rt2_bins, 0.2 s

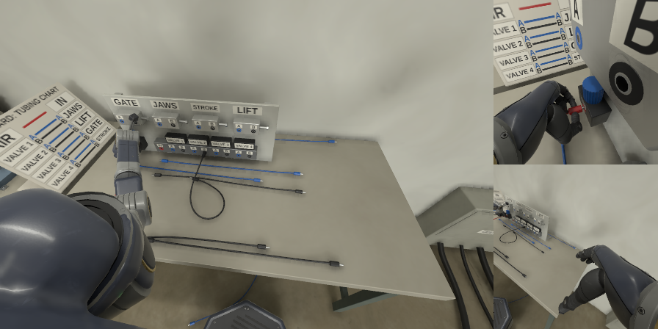R 375 -483 1271, 1 45 -89, 82 51 26, 96, tips 15 -12 123, 21 106 124, 4 106 125, -13 107 122, -28 104 102. L 464 767 898, 46 15 -88, 31 -95 1, 1, tips 16 -35 105, 19 -58 107, 6 -45 63, -10 -43 56, -22 -42 51. Base. Head 25 48. Camera 100 32 1513, 61 28 -74, 42 -91 0

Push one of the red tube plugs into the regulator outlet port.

0 128 128 128 128 128 128 0 128 128 128 128 128 128 128 128 128 128 128 128 128 128 128 129 128 127 128 128 128 255 128 128 128 128 128 128 128 128 128 128 128 128 128 128 128 128 128 128 128 128
